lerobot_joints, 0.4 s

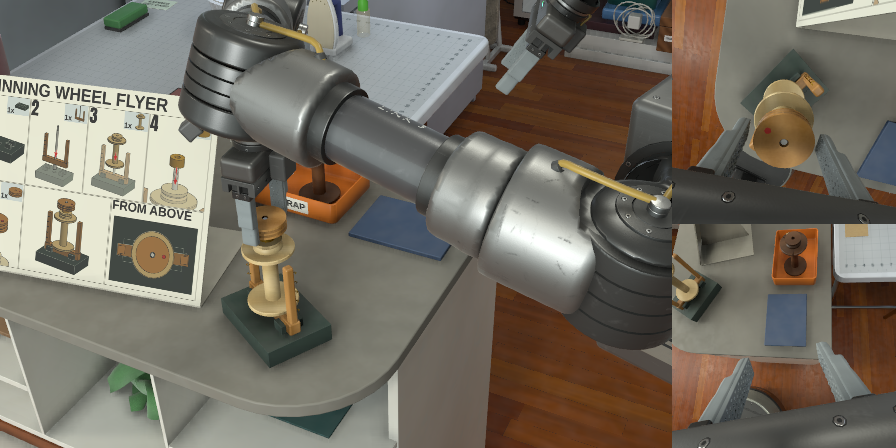R joints 108 47 -94 133 -70 -12 -34, 508 -207 289, 47 28 -84, 50 -86 0, 66. L joints 102 14 -111 72 -77 17 167, 616 172 187, 0 0 -100, 33 -94 0, 68. Torso joints 705. Camera -179 813 898, 59 -57 -58, -72 -70 -4
{"right_j1.pos": 108.0, "right_j2.pos": 47.0, "right_j3.pos": -93.6, "right_j4.pos": 132.6, "right_j5.pos": -70.1, "right_j6.pos": -12.1, "right_j7.pos": -34.2, "right_grip.pos": 60, "left_j1.pos": 102.1, "left_j2.pos": 14.3, "left_j3.pos": -110.9, "left_j4.pos": 71.9, "left_j5.pos": -76.7, "left_j6.pos": 16.7, "left_j7.pos": 166.9, "left_grip.pos": 62, "t1.pos": 705.2}

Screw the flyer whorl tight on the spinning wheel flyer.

{"right_j1.pos": 108.0, "right_j2.pos": 47.0, "right_j3.pos": -93.6, "right_j4.pos": 132.6, "right_j5.pos": -70.1, "right_j6.pos": -12.1, "right_j7.pos": -34.2, "right_grip.pos": 60, "left_j1.pos": 102.1, "left_j2.pos": 14.2, "left_j3.pos": -110.9, "left_j4.pos": 71.6, "left_j5.pos": -76.7, "left_j6.pos": 16.8, "left_j7.pos": 166.7, "left_grip.pos": 27, "t1.pos": 705.2}
